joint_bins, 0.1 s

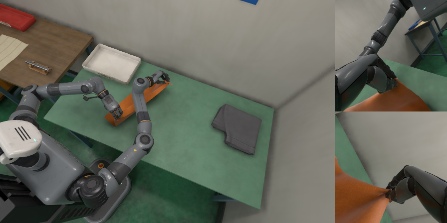R joints 71 20 -71 58 3 -64 51, 806 -47 169, 48 -52 -71, 88 30 38, 0, tips 17 35 124, 24 52 125, 6 53 124, -13 47 121. L joints 32 58 -29 126 111 -63 -44, 424 29 152, -7 -38 -92, 14 91 -38, 1, tips 18 -33 124, 24 -51 125, 6 -50 124, -13 -48 121. Torso joints 605. Base. Camera 198 -420 1162, 39 20 -90, 59 -81 8

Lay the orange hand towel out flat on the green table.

127 128 128 127 129 128 128 0 128 128 128 128 128 128 128 128 128 128 128 128 128 127 126 128 126 129 128 0 128 128 128 128 128 128 128 128 128 128 128 128 128 128 128 128
